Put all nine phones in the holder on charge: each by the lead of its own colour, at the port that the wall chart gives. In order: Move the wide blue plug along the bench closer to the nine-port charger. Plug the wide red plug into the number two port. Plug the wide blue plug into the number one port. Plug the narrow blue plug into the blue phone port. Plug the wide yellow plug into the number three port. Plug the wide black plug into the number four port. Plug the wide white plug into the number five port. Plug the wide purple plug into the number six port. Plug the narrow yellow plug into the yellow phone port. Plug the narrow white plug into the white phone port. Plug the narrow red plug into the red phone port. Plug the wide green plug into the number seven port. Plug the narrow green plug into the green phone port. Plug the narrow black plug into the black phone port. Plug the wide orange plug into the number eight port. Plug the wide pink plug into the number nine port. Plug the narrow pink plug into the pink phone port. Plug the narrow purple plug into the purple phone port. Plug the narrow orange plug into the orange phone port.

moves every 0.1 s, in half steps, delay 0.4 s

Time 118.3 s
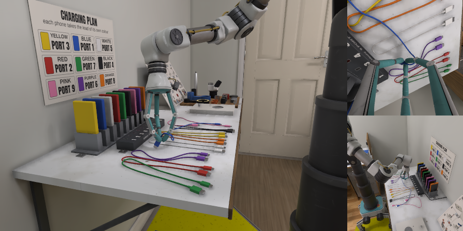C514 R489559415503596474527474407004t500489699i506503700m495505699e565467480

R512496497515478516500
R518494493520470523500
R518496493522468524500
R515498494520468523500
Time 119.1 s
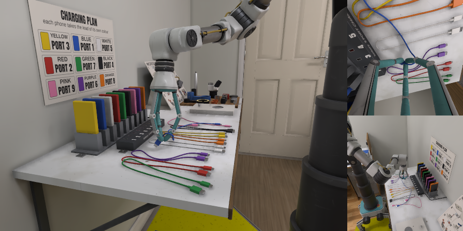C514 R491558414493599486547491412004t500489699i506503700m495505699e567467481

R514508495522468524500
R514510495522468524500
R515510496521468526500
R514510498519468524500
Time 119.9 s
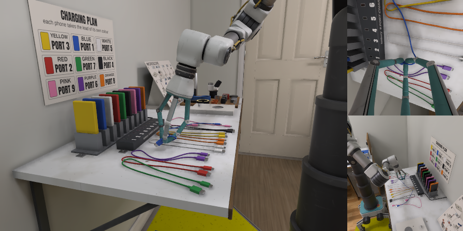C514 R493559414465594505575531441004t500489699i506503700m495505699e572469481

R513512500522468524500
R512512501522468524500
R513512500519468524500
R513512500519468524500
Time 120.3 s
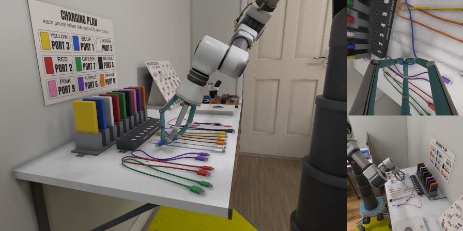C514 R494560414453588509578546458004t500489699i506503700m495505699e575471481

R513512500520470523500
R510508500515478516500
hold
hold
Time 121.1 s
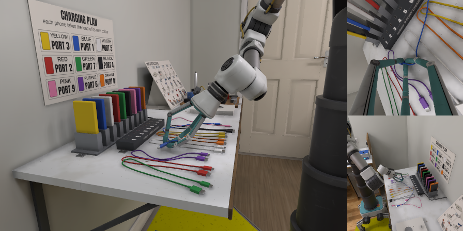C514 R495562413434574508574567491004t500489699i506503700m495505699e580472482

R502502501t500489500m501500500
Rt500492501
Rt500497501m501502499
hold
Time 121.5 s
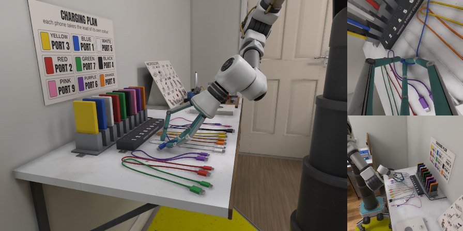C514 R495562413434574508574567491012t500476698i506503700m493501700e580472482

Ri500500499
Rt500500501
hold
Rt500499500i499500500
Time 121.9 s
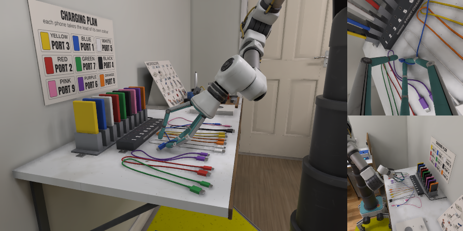C514 R495562413434574508574567491016t500470699i506503700m494503700e580472482

Rt500499500
hold
hold
R502506501
R502512501
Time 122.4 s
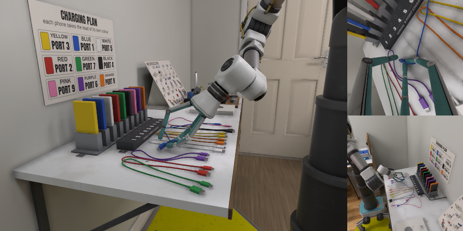C514 R495562413434574508574567491017t500469700i506504699m494503700e580472482

R502516501
R503516500
hold
hold
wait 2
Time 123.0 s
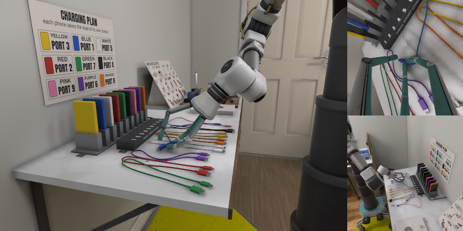C514 R495564414434574508574567491017t500469700i506504699m494503700e580473481

hold
R501500506493488500500
R501498508486476499500
R501498516480466497500
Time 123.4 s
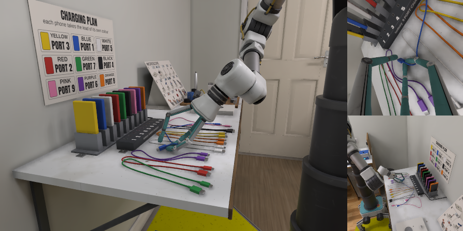C514 R495565413434574508574567491017t500469700i506504699m494503700e580473481

R502498514478462496500
R500498513478462496500
R499496512478462496500
R498496509478462496500
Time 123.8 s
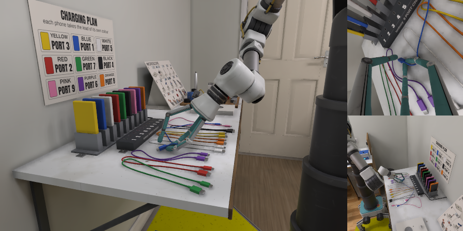C514 R495565413433575500575566494017t500469700i506504699m494503700e582469486

R497496510478462496500
R499498512478462496500
R499500512480464497500
R501500508484474498500
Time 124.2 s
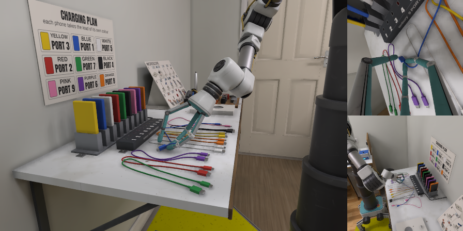C514 R495564414438575476577564503017t500469700i506504699m494503700e585460494

hold
hold
hold
hold
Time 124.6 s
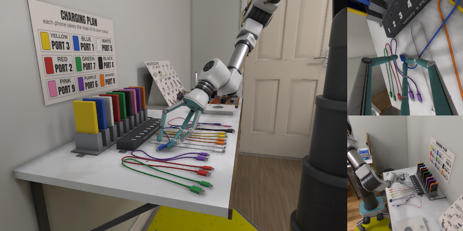C514 R495563414447572454576564512017t500469700i506504699m494503700e587458496

Rt500504500
Rt500502501
Rt500502501
Rt500502501
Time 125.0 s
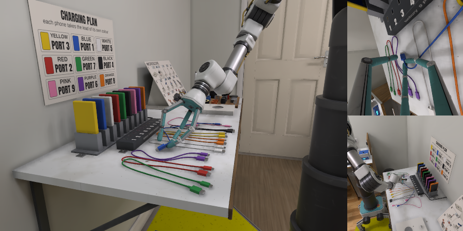C514 R495563414449570450576564513017t500469700i506504699m494503700e588458496

Rt500503501
Rt500504500
Rt500505500
Rt500505500
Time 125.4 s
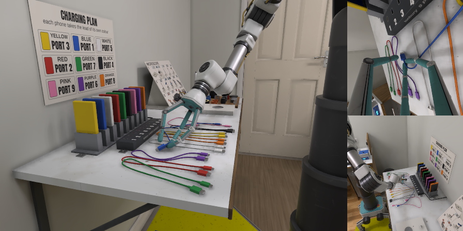C514 R495563414449570451576564513014t500473701i506504699m494503700e588458496

Rt500505500
Rt500506499
Rt500506499
Rt500506499i500499500
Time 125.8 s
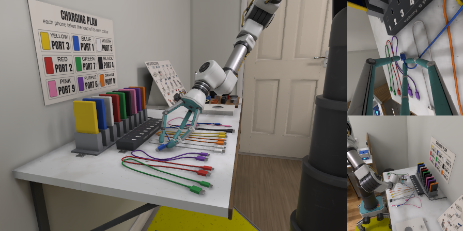C514 R495563414449570451576564513010t500478701i506504699m494503700e588458496

Rt500505499
Rt500505500
R502498501t500504500i499499500m501499500
R502494501t500504500i499498500m502499500
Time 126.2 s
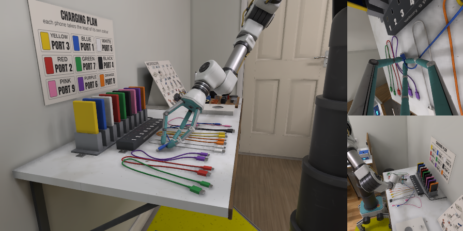C514 R495563414449570451576564513006t500485700i506504699m494503700e588458496

R502492501t500506499i498498500m502498499
R503492500t500506498i498498499m503498498
R503490500t500506497i497498498
R502490501m502497498
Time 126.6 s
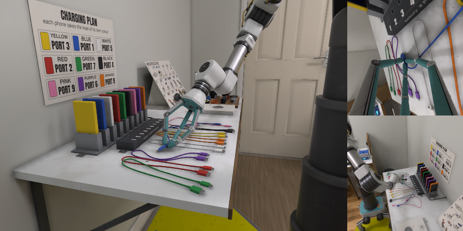C514 R495563414449570451576564513003t500489700i506503700m494504700e588457496

Ri498497498
Rt500504499i497496499m502496499
R503500500i497495499m502495500
hold
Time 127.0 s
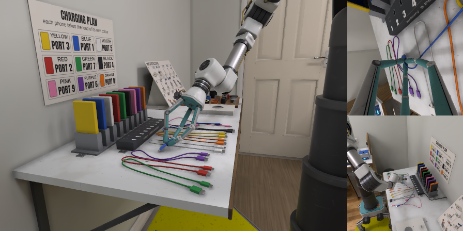C514 R495561414449570451576564513002t500492699i506504699m494504699e587456497

hold
hold
hold
R502488501
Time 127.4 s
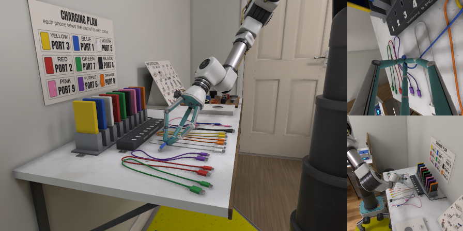C514 R495560414449570451576564513002t500491700i506503700m494502700e587455497

R500474500500502500500
R498464499496510495500
R497468498494520488500
R496476499490530480500
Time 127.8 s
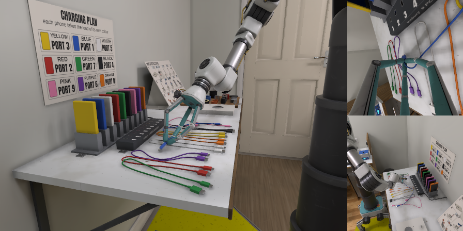C514 R495559414449571451576564513002t500491700i506503700m494502700e587455497

R494484498490536477500
R494488498488538476500
R494492498488538476500
R491492498488538476500
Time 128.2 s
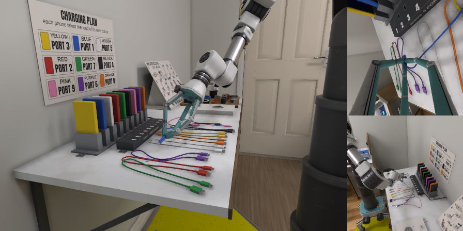C514 R494554414449572454581558500002t500491700i506503700m494502700e583449500

R492494497490538477500
R492494497490540477500
R491494498490540477500
R491494498488540476500
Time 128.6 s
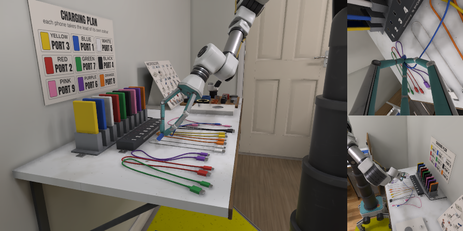C514 R492552414449577460586545477002t500491700i506503700m494502700e578446500

R491494498488538476500
R491492498487538478500
R491492498490538477500
R491492498490540477500
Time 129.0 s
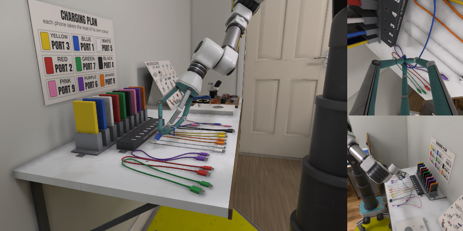C514 R491552414452581466583531454002t500491700i506503700m494502700e574444499

R490492497490540477500e467492490
R491494498488540476500e469490492
R492494501488538476500e469488492
R490494500487538478500
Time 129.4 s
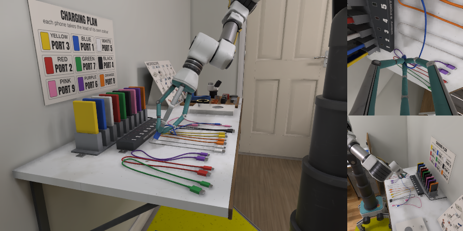C514 R489550414456585471573516434002t500491700i506503700m494502700e570444498

R491494498487538478500
R490494500488540476500
R490494500488538476500
R489494502488538476500
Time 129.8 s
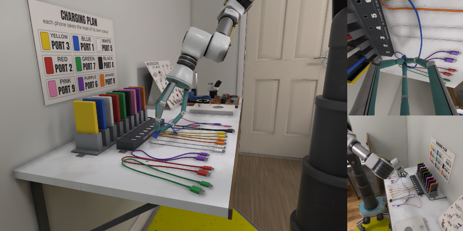C514 R488549414461588474560502420002t500491700i506503700m494502700e566442497

R490494500490538477500
R492494501490540477500
R490494500488540476500
R490494500488538476500e473488490
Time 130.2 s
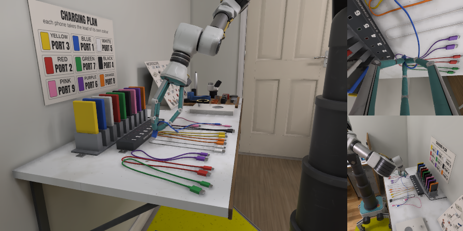C514 R486548414469592475536487408002t500491700i506503700m494502700e562442496

R489494502488536479500e474488491
R493496502492526484500
hold
hold
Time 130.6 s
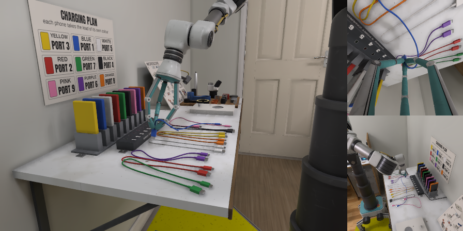C514 R484547414475594475514478403002t500491700i506503700m494502700e559441494

hold
hold
hold
hold
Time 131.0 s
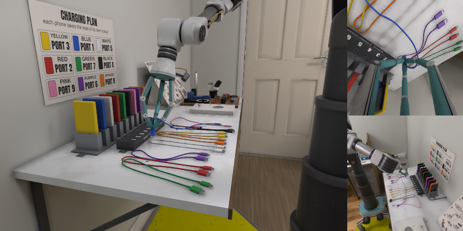C514 R484547414479594475501474403002t500491700i506503700m494502700e557440493

R481496508500496500500
R456492515500490500500
R437490521500486500500
R434492521500486497500
R440494520500490497500
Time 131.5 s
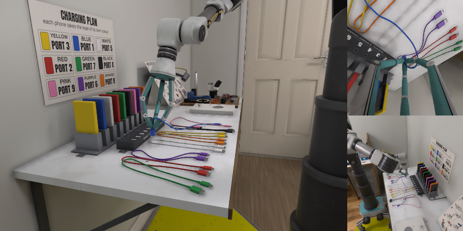C514 R484547414479594475501474403002t500491700i506503700m494502700e557439493

R448496516501492498500
R455502514501492498500
R458506516
R458506516500494500500
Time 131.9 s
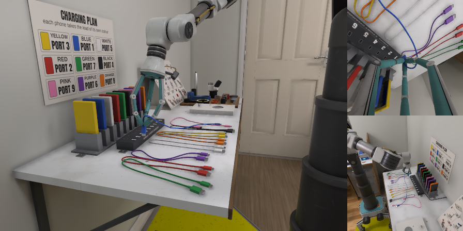C514 R472545418482595473509474404002t500491700i506503700m494502700e550435490

R459506514500494500500e464494471
R473504510e472496477
R486502505
hold
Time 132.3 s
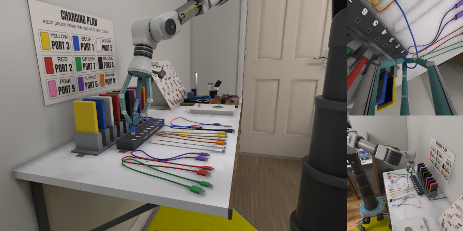C514 R465546420484595473512474404002t500491700i506503700m494502700e545435486

hold
hold
hold
R503508502
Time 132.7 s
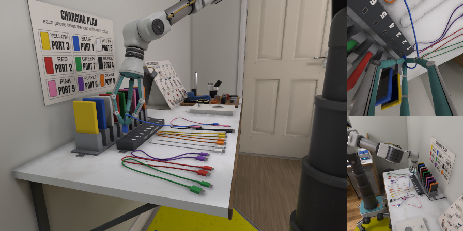C514 R460546421485595472514474404002t500491700i506503700m494502700e542434484

R503516502
R503520502
R502520501
R502514501502500501500
R503510502
